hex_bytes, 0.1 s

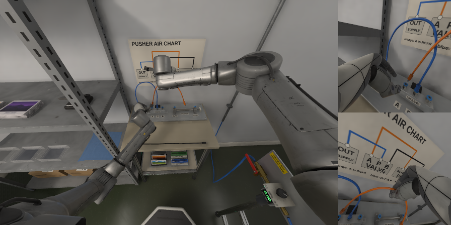R -9 366 659, 0 96 28, 34 -26 90, 0, tips 18 45 135, 19 56 136, 7 48 68, -11 47 60. L -161 559 623, 35 68 65, 77 18 -61, 15, tips 15 -29 134, 17 -72 136, 7 -47 80, -11 -43 71. Base. Head 3 44. Camera 669, 0 70 72, 100 0 0

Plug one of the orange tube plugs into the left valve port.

7F87F180080580D7CBFFF800800800800800800800800800800800800800800800800800800DAF800800800800800800800800800800800800800800800800800
